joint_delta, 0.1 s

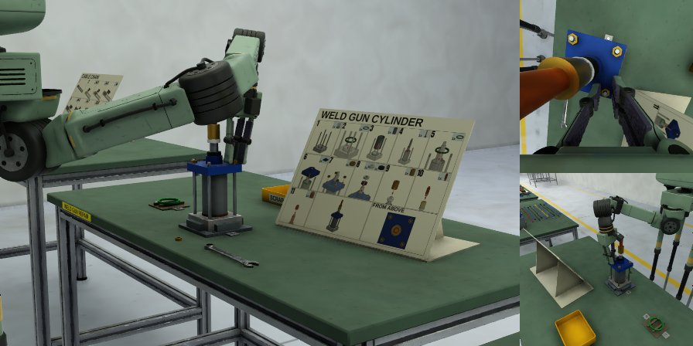R joints 49 105 -76 97 -64 101 -52, 699 36 172, -10 10 -99, 96 25 -7, 19. Torso joints 570. Base. Camera -196 -1355 408, 56 81 -17, 82 -57 0

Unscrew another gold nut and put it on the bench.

R503507492500507490563509 B500500500
